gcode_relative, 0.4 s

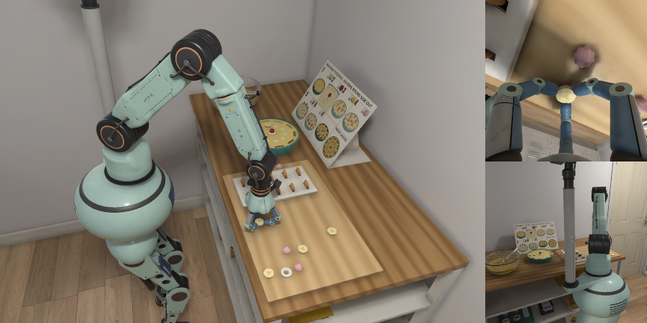R 363 -250 22, 0 0 -100, 7 -100 0, 26, tips 0 -22 132, 18 10 132, -18 10 132. Base. Camera 104 -980 921, 21 74 -63, 96 -27 0

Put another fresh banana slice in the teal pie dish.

G91 G1 X27.4 Y48.9 Z48.9 A-0.2 B-0.2 C1.4 S11.0
